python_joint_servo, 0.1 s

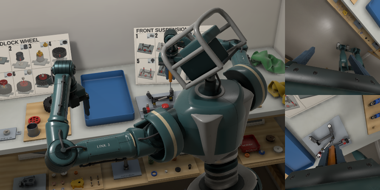R joints 83 45 -74 96 -94 102 -85, 487 -227 161, 0 0 -100, -71 -70 0, 20. L joints 128 78 -96 113 111 -115 39, 339 372 308, 0 0 -100, 0 -100 0, 110. Torso joints 406. Base. Camera -733 849 1213, 65 -49 -58, -61 -79 -3
right.servo_j([1.453, 0.792, -1.287, 1.668, -1.634, 1.779, -1.491])
right.gripper.move(0.020)
left.servo_j([2.233, 1.354, -1.675, 1.965, 1.933, -2.009, 0.687])
left.gripper.move(0.110)
torso.move(0.406)
base.move(0.000, 0.000, 0.000)

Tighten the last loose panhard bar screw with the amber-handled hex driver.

right.servo_j([1.455, 0.790, -1.292, 1.672, -1.634, 1.775, -1.982])
right.gripper.move(0.015)
